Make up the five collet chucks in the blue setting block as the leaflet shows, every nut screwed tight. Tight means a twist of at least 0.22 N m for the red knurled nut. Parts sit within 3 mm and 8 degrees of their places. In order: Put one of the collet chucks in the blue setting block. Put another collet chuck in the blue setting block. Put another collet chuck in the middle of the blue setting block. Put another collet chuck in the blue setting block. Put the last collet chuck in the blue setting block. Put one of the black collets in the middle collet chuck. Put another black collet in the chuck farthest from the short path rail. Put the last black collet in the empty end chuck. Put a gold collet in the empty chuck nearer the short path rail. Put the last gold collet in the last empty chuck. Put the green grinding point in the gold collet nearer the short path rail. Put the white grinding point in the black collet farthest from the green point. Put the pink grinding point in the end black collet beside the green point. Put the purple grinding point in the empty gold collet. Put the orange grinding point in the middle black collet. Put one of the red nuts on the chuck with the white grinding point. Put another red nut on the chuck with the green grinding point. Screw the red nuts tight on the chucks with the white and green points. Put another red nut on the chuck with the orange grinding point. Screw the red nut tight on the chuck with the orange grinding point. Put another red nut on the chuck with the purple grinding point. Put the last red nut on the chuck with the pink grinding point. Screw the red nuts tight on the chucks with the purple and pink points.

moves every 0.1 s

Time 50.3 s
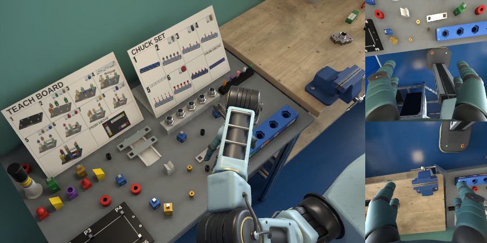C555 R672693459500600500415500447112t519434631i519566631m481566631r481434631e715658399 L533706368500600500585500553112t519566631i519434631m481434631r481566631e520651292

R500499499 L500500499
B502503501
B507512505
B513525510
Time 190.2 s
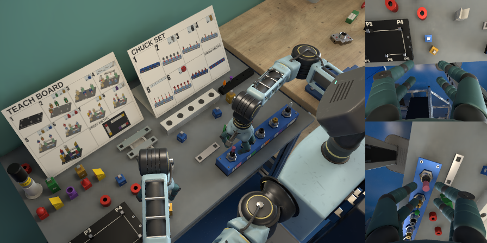C555 R547752401500600500417500555032t518476631i519524631m481523631r481477631e602704453 L483734345500600500581500559044t519530631i519470631m481471631r481530631e496695271

R502494500
R502485500
R502474507
R503466518
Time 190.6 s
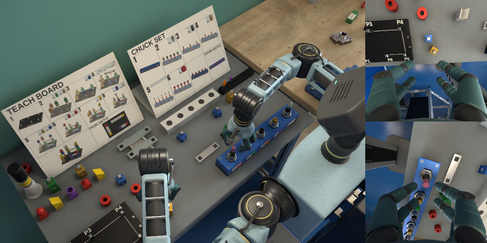C555 R547748402500600500417500555032t518476631i519524631m481524631r481476631e602703454 L483734345500600500581500559044t519530631i519470631m481471631r481530631e496695271

R504469534500501500500
R505481549500502500500
R506494559500503500500
R506502564500503500500
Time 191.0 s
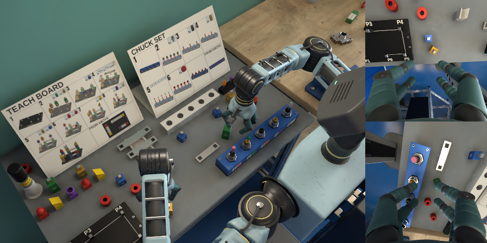C555 R548740417500600499418500557032t518476631i519524631m481524631r481476631e611700458 L483734345500600500581500559044t519530631i519470631m481471631r481530631e496695271

R507505565500503500500
R506506565500504499500e528499508
R506506565501504499500
R506506565501504500500
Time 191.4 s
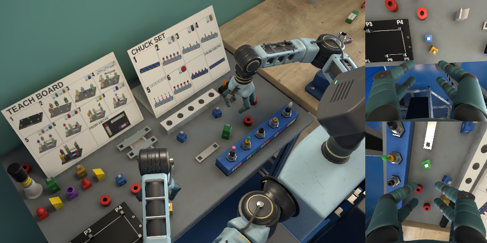C555 R550742440500600498420501560032t518476631i519524631m481524631r481476631e623700461 L483734345500600500581500559044t519530631i519470631m481471631r481530631e496695271

R507506565501504500500
R507507565501504500500
R507507565501504500500
R506507565
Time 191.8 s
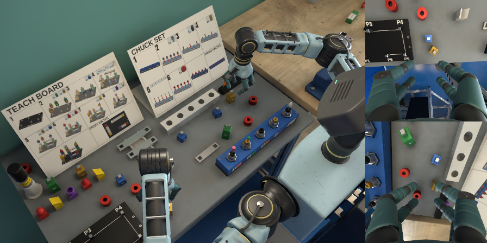C555 R552744463500600498423501564032t518476631i519524631m481524631r481476631e628701462 L483734345500600500581500559044t519530631i519470631m481471631r481530631e496695271

R506507565502503500500
R506509564502503500500
R506517559502503500500
R505528549501503501500
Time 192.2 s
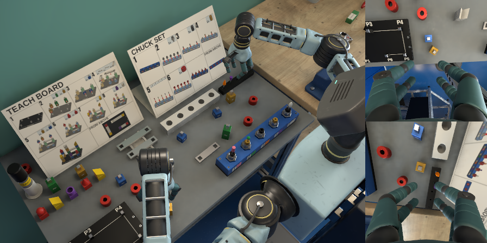C555 R554748486500600498425502567032t518476631i519524631m481524631r481476631e626701462 L483734345500600500581500559044t519530631i519470631m481471631r481530631e496695271

R504534535e490509498
R502533520e494507498
R501523508502501500500e495505499
R501512502e498505499
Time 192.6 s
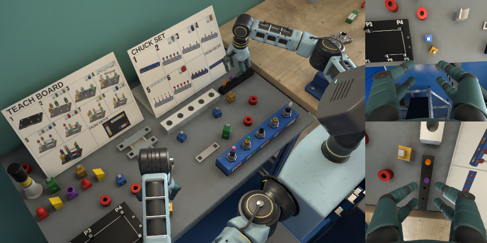C555 R555759496500600498427501568032t518476631i519524631m481524631r481476631e624704461 L483734345500600500581500559044t519530631i519470631m481471631r481530631e496695271

hold
R501501499
hold
hold
